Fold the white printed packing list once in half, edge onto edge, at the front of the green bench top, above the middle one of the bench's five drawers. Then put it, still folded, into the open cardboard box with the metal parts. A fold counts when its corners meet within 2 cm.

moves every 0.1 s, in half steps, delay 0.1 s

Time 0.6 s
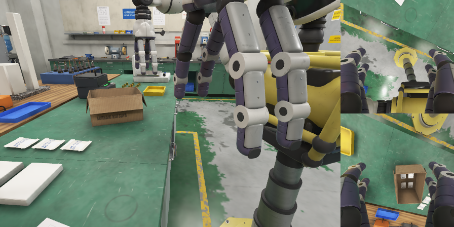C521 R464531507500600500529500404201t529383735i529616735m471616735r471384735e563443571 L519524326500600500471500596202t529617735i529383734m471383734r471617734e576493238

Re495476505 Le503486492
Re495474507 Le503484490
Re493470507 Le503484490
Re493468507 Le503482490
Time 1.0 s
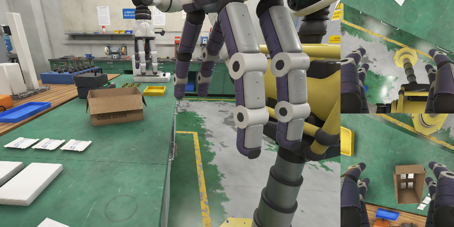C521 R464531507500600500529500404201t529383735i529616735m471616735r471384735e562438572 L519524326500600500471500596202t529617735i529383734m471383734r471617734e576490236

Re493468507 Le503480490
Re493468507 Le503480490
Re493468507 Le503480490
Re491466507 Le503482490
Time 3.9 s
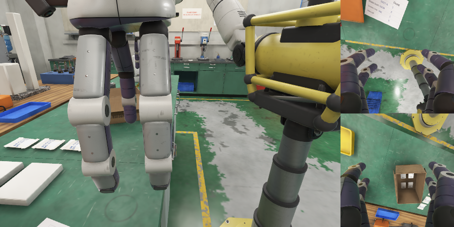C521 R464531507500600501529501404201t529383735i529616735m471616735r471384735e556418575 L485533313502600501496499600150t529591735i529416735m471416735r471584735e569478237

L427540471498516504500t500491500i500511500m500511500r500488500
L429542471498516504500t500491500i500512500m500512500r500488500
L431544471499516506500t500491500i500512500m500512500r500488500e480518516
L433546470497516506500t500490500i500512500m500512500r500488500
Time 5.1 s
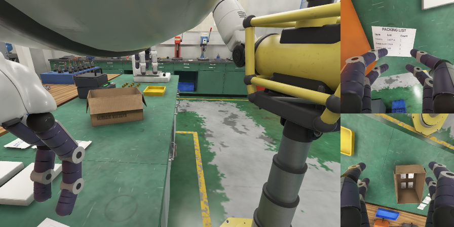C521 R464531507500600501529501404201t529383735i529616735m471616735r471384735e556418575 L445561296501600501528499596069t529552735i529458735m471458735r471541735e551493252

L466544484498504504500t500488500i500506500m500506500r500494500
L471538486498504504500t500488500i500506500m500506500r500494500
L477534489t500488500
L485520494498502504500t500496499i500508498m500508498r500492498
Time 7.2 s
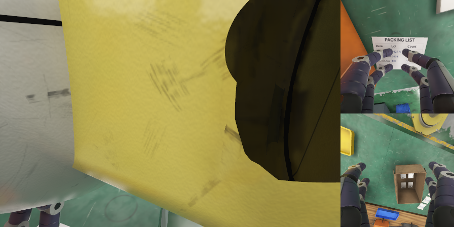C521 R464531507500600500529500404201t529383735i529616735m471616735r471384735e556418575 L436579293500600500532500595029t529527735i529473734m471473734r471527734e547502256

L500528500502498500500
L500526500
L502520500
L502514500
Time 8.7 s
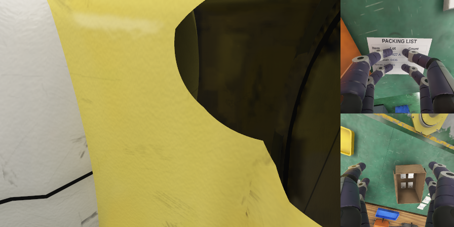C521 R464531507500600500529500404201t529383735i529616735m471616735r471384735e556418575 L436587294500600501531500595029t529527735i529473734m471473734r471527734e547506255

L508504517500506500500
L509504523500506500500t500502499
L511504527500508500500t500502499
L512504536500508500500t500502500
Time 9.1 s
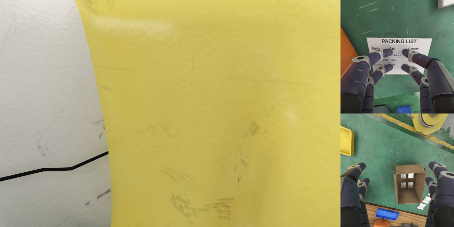C521 R464531507500600500529500404201t529383735i529616735m471616735r471384735e556418575 L437587297499600500534500594029t529527734i529472734m471472734r471527734e548506255

L514504538500510498500i500501500e500494504
Re498496500 L514504538502510498500t500497499i500506498m500506498r500495498
L514504538502510498500t500493498i500511497m500511497r500490497
L514504532502508500500t500491498i500513496m500514496r500487496
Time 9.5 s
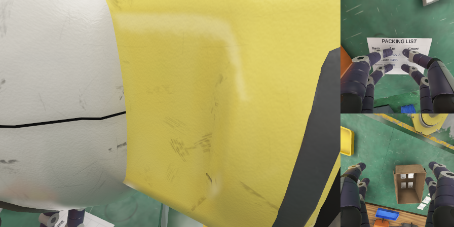C521 R464531507500600500529500404201t529383735i529616735m471616735r471384735e556418575 L440587304500600500541501591029t529528734i529473734m471473734r471527734e547505256

L513504526500506500500t500502502i500495502m500495502r500505502
L506500515t500507503m500491503
Lt500509503
Lt500507502
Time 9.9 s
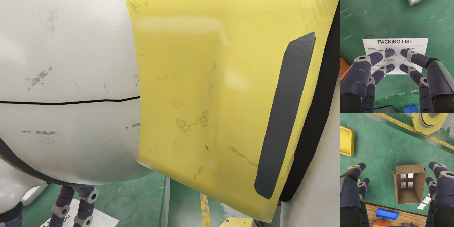C521 R464531507500600500529500404201t529383735i529616735m471616735r471384735e556418575 L442587310499600499545501589022t529524734i529476734m471476734r471524733e547504256

L502504498m500497500r500503501
L502504500r500503501
L505504513500504498500t500504501i500498500
L509504525500508498500t500503501i500499500
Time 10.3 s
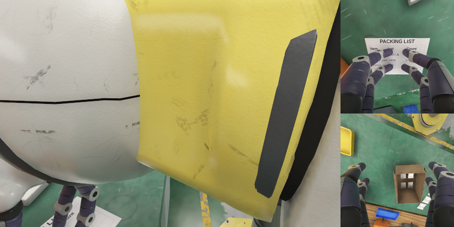C521 R464531507500600500529500404201t529383735i529616735m471616735r471384735e556418575 L443587310499600500545500589030t529529735i529473735m471472734r471527734e547504255

L515504540500510500500t500502501m500501500r500502501
L520504549500512500500
L523506557500514500500
L525506563500516498500t500501500
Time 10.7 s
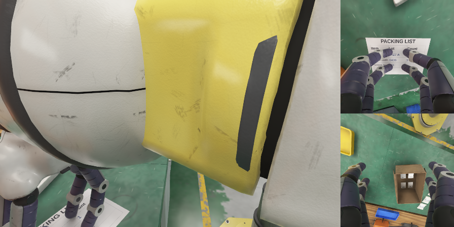C521 R464531507500600500529500404201t529383735i529616735m471616735r471384735e556418575 L445587317499600500551500586032t529530735i529472734m471472734r471528735e547504256

L528504572500518498500t500501500
L529504576500518498500t501500500
L529504576500520500500t500499500
L529504574500520500500
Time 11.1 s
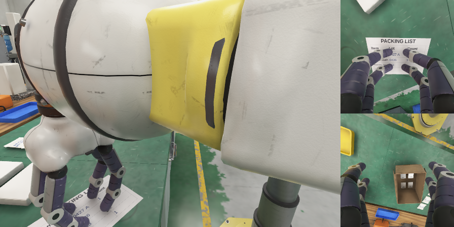C521 R464531507500600500529500404201t529383735i529616735m471616735r471384735e556418575 L451587332499600500561500579031t530529735i529472734m471472734r471528735e544504260

L528502572500518498500
L526502568500518498500
L523502561502516498500
L521502557502514498500
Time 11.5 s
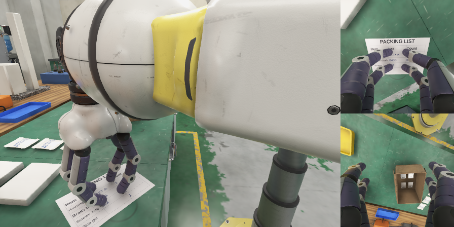C521 R464531507500600500529500404201t529383735i529616735m471616735r471384735e556418575 L457587346499600499571501570030t530528735i529472734m471472734r471528735e541504265

L519502547502510500500
L514502536500508500500
L508502519
Lr500502500
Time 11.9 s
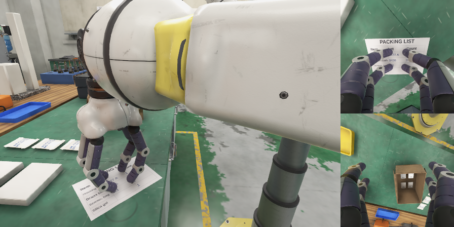C521 R464531507500600500529500404201t529383735i529616735m471616735r471384735e556418575 L461587356499600500577501564030t530528735i529472734m471472734r471528735e539504268

hold
hold
L503502508502502500500
L510504519500506500500
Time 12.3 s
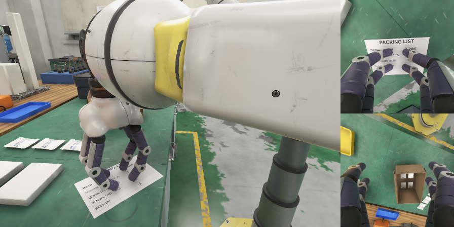C521 R464531507500600500529500404201t529383735i529616735m471616735r471384735e556418575 L461587357500600500577500563030t530528735i529472734m471472734r471529735e539504269

L515504530500510500500
L516504538500512500500
L519506547500512500500r500500501
L523506557500514500500
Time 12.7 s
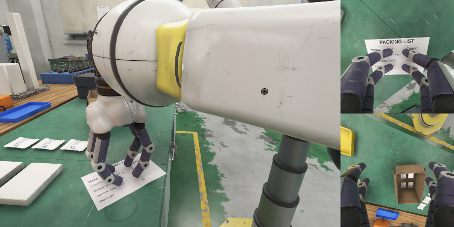C521 R464531507500600500529500404201t529383735i529616735m471616735r471384735e556418575 L464587363500600501581500558030t530528735i529472734m471472734r471529734e538504271

L526506566500518500500
L528508568500520500500t500500499
L532508572500520500500t500501500
L533506577500520500500t500501500
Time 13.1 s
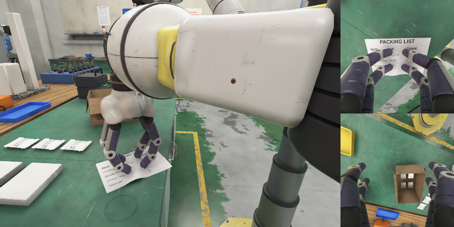C521 R464531507500600500529500404201t529383735i529616735m471616735r471384735e556418575 L469587375499600500588500548030t529527734i529472734m471472734r471527734e535504278

L533506579500520500500r500503501
L533504579500522498500
L533504579502522498500t500500501
L533504575502520500500
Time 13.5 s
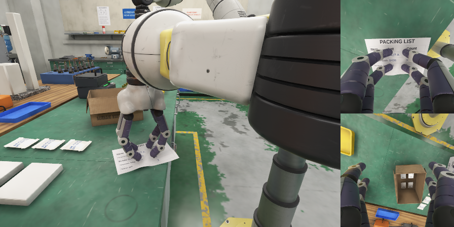C521 R464531507500600501529500404201t529383735i529616735m471616735r471384735e556418575 L476587391500600499594500534030t529528734i529472734m471472734r471528735e531504288

L532504572502520500500
L530504570502520500500
L524506565500518500500
L525506561500516500500t500501500
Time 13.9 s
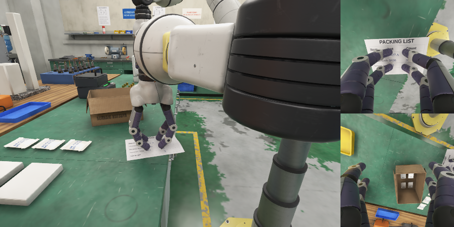C521 R464531507500600501529500404201t529383735i529616735m471616735r471384735e556418575 L482587407500600500598500520030t529527735i529472735m471472734r471528735e528504298

L522504555502514500500
L518504549502512500500
L514504538502510500500
L509502527500508500500
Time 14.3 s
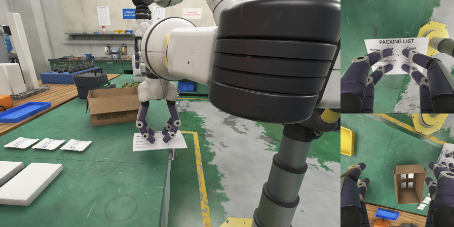C521 R464531507500600501529500404201t529383735i529616735m471616735r471384735e556418575 L487587418500600500600500509030t529528735i529472734m471472734r471528735e526504307

L504502515
hold
Lr500501500
hold
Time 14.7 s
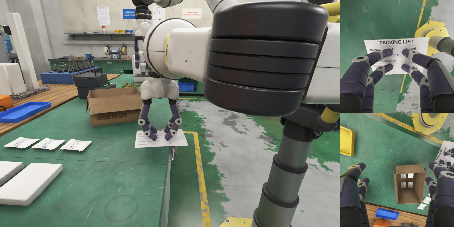C521 R464531507500600500529500404201t529383735i529616735m471616735r471384735e556418575 L488587422500600500600500506030t529528735i529472734m471472734r471528735e525504310

L498500500
R499500492500496500500e491508505 L498484500
R498500484500492500500e483516510 L500464500502500500500
R498502482500488500500e479518510 L500456500510498499500r500499500
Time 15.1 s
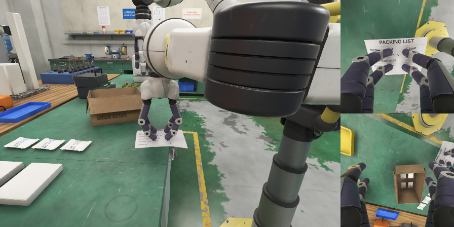C521 R464531506500600500530500405201t529383735i529616735m471616735r471384735e556419575 L488586422500600500600500506030t529528735i529472735m471472734r471529735e525504310

R498502480500488500500e479520510 L500464496517496496500
R497500475500488500500e477522509 L501472494521496492500
R495500477500488500500e475518505 L503476494523496491500m500499500
R495502475500486500500e478510497 L505476495525496491500
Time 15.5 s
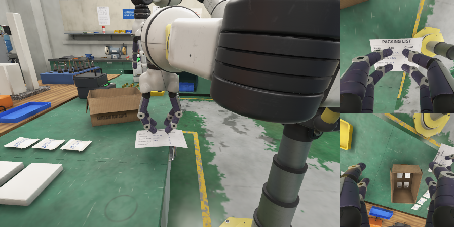C521 R463531502500600501538501408201t529383735i529616735m471616735r471384735e551422577 L488578422502600510600498508030t529528735i529472735m471472734r471528735e526504303

R495500473500486500500e481506494 L505478495525496491500
R495500471500484500500e474516499 L511480495527494491500
R493500471500484500500e467526506 L514482498527492489500
R494504469500484502500e468520500 L520484498527492489500
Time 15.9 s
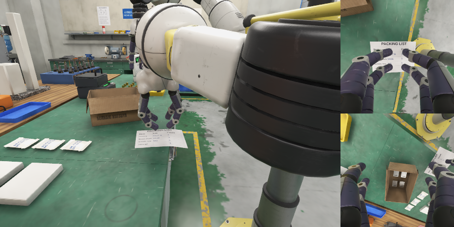C521 R462531497499600501548501412201t529383735i529616735m471616735r471384735e546425577 L490573422507596528599490510030t529528735i529472735m471472734r471528735e529510291

R492502469500482502500 L522482501527494489500t500501500i500499500r500501500
R494502467500482500500 L526484499527492489500
R492504465500482500500 L530486500528490487500
R488506462500482500500 L534490500530490485500
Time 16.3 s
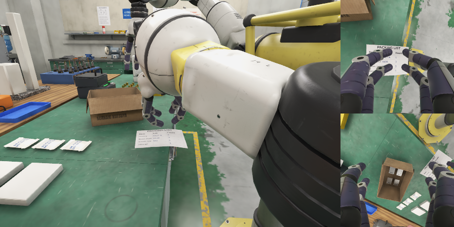C521 R461531490498600502560502420201t529383735i529616735m471616735r471384735e540426575 L495568423511588546597481513032t529529735i529471735m471472734r471528735e534520280

R489502460500480502500 L538492499530490485500
R489500460500480502500e467514486 L543494497530488485500
R489502460500480502500e459526493 L549496498530488485500m500499500
R487504460500480500500e463520486 L548500500530488485500
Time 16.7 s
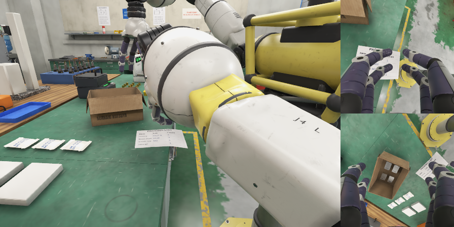C521 R458532482498600502571503430201t529383735i529616735m471616735r471384735e534426569 L503566423513576564594470516032t529529735i529471735m471472734r471529735e541533268

R487506456500480500500e469506474 L553502498528486483500e557572444
R489504454500480502500e471502470 L553504494528486483500e563572445
R487504456500480502500e466512478 L549506492528486483500
R487504458500478502500e460524483 L549514492528484481500
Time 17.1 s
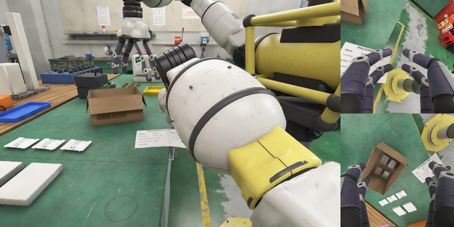C521 R456533473497600503581504441201t529383735i529616735m471616735r471384735e527429565 L514565424512561579588457519032t529529735i529471735m471471734r471529735e553547256

R485506456500478502500e464518480 L547516492528484481500t500501500i500499500r500501500
R487506454500478502500e467510472 L548516490528484483500
R488504452500478500500e465516472 L542516487528482483500
R483504454500480502500e461526475 L535518490526482483500
